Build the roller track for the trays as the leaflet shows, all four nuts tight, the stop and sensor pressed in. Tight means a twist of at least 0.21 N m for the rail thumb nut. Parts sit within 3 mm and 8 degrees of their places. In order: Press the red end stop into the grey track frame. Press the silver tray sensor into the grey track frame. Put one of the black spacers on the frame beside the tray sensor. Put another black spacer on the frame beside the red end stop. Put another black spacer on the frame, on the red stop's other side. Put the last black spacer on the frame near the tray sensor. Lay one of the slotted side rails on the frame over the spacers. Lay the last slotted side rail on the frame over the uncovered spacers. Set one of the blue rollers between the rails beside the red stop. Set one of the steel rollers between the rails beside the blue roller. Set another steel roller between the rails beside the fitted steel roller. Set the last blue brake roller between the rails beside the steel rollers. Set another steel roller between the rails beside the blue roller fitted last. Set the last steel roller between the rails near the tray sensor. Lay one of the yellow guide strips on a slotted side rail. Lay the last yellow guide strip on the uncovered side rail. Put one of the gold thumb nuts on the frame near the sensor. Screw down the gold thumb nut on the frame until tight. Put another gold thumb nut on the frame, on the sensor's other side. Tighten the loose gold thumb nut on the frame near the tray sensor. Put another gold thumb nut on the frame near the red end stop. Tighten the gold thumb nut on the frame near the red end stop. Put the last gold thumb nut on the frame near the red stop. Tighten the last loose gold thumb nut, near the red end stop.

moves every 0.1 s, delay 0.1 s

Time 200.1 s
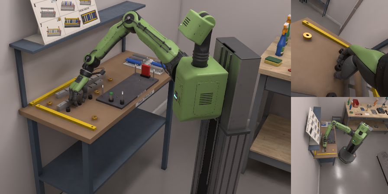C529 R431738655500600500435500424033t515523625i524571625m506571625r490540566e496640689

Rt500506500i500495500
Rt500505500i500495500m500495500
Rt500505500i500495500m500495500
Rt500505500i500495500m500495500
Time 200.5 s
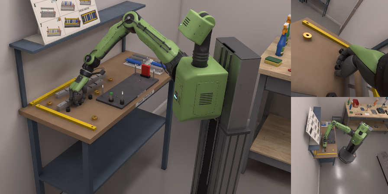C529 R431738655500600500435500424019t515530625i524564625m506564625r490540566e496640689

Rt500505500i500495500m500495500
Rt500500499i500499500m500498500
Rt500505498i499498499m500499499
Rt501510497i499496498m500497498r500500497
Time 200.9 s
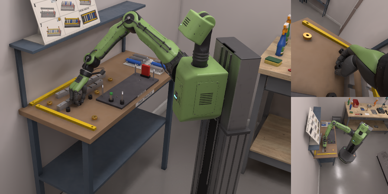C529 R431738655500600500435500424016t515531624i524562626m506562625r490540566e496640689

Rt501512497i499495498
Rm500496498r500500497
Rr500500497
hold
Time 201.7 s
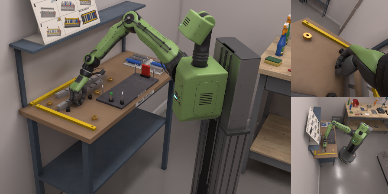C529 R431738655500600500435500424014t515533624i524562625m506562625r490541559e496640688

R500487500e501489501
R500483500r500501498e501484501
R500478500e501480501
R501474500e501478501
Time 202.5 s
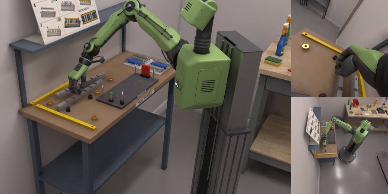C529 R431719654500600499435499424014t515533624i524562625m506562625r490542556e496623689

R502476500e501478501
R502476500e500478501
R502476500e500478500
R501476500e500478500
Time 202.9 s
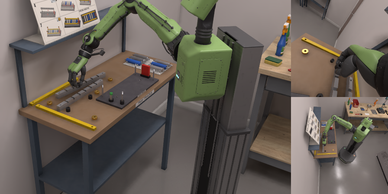C529 R431709654500600499435499424014t515533624i524562625m506562625r490542556e496613689

R501476501e500478500
R501475501e501478501
R502476500e501478501
R502475500e501478501
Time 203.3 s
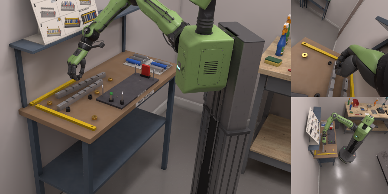C529 R431699654500600499435499424014t515533624i524562625m506562625r490542556e496603689

R502477500e500478501
R501477500e500478500
R501476500e500478500
R501476500e501478501
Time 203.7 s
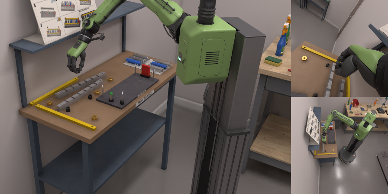C529 R431690654500600499435499424014t515533624i524562625m506562625r490542556e496593689

R501475500e501478501
R502477500e500478501
R501480501e500479500
R501486501e499483500
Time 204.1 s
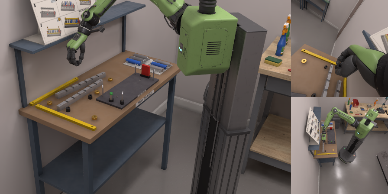C529 R431680655500600500435500424014t515533624i524562625m506562625r490542556e496583689

R501491500e500491500
hold
hold
hold
hold
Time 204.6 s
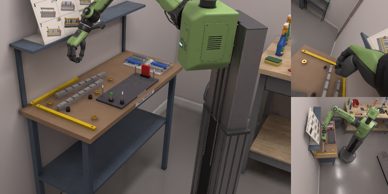C529 R431678655500600500435500424014t515533624i524562625m506562625r490542556e496581689

hold
R505509509499500499500
R510519520497500498500
R515528531496501497500
R517531537496502496500
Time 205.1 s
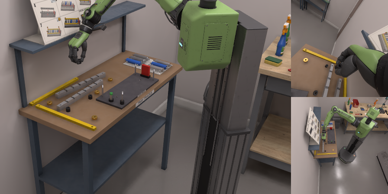C529 R435683660502600497435499424014t515533624i524562625m506562625r490542556e499587694

R519531540497503497500
R519529540497503497500
R521527540498503497500
R521524541498503497500
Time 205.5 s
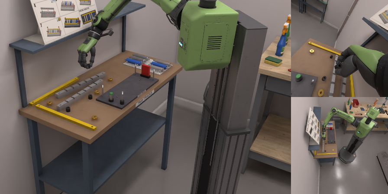C529 R444697677506599492431498427014t515533624i524562625m506562625r490542556e507599703

R523522543498502498500
R524518544498501499500
R525515544499500499500
R526512544499500499500
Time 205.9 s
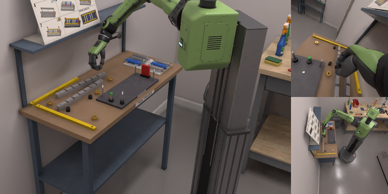C529 R455705695507599488429497429014t515533624i524562625m506562625r490542556e516608708

R528509545499501499500
R528506545499501500500
R529504545499501501500
R530502544500502501500
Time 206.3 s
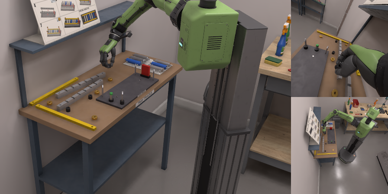C529 R468709713507599486429495430014t515533624i524562625m506562625r490542556e525615711

R531501543501502502500
R533500542501502502500
R534500541502502503500
R534501539504502503500
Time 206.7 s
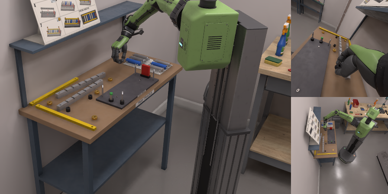C529 R483709731503599487427493432014t515533624i524562625m506562625r490542556e533621713

R532502535505503503500
R528503529505503503500
R521505520505502502500
R514506513504502501500
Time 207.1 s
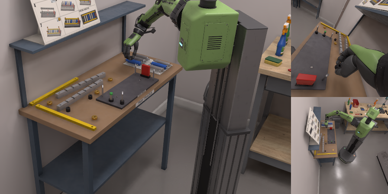C529 R496711745498600494424494435014t515533624i524562625m506562625r490542556e540625713

R508507508503502501500
R504507504503502501500
hold
hold
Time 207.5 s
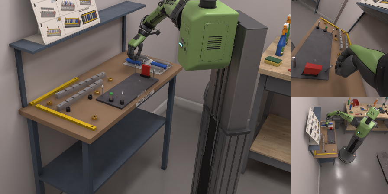C529 R499713748497600498423496437014t515533624i524562625m506562625r490542556e542627713

hold
hold
hold
R503502494498500498500
R505505488496500496500
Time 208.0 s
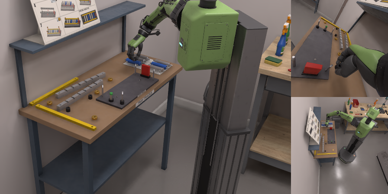C529 R500714747498600497423497437014t515533624i524562625m506562625r490542556e542626713

R504507489497501497500
R502507493499502498500
R501507496500502499500
R500506499501502500500
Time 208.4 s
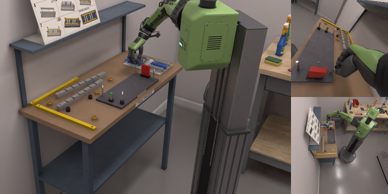C529 R501717743501600495421498438014t515533624i524562625m506562625r490542556e543626714

R500505500
R500503500
hold
hold
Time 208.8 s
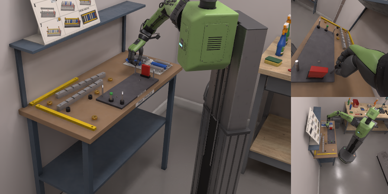C529 R501719744501600495421498439014t515533624i524562625m506562625r490542556e543627714

hold
R500502499
R500509500e501508500
R500517500500500500500e501517500
R500523501e501523500
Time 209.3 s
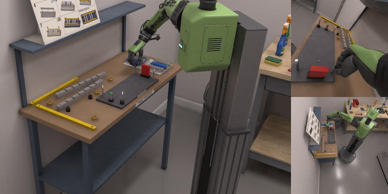C529 R501722743501600496420498439014t515533624i524562625m506562625r490542556e543631713

R500526500e502523500
R500527500e502524500
R500523500e501523500
R500516500e499519500
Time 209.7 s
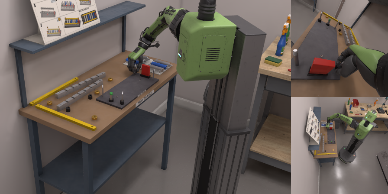C529 R501733743500600496420498440014t515533624i523562625m506562625r490542556e544641713

hold
R500501500500500500500
hold
hold
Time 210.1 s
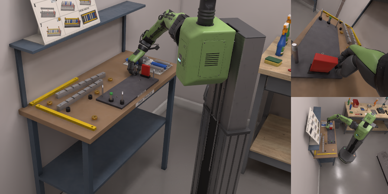C529 R501735743501600496420498440014t515533624i524562625m506562625r490542556e543643714

hold
Rt500505499i500497500m500498500
Rt501500500i500499500m500499500
Rt500498500i500501500m500501500
Rt500497500i500503500m500503500
Rt500496500i500504500m500504500
Rt500492500i500507500m500507500r500499502
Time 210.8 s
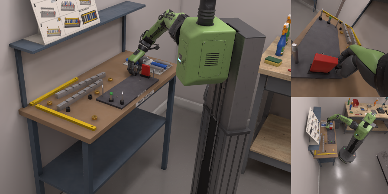C529 R501735743501600496420498440019t515531624i524565626m506564625r490542556e543643713

Rt500491500i500504500m500505500r500499505
R500500500t500492500r500500507
Rt500495500i500501500r500499506
Rt500497500r500499505
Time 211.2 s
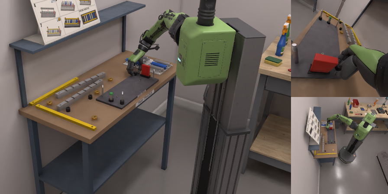C529 R501735743501600496420498440032t515522624i524570626m506570625r490541562e543643713

R499493501499499500500
R496482503498496499500
R484478507502496498500t500502500r500500501
R467484510508500498500t500503500
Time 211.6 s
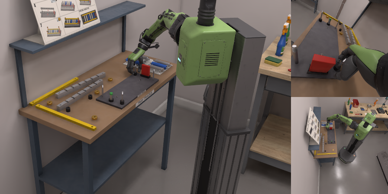C529 R499730745502600494422498437035t515520624i524571626m506570625r490540565e540641714

R456492504511502499500
R454496491508502500500
R458498478t500499500i500501500m500502500
R464499467498500501500
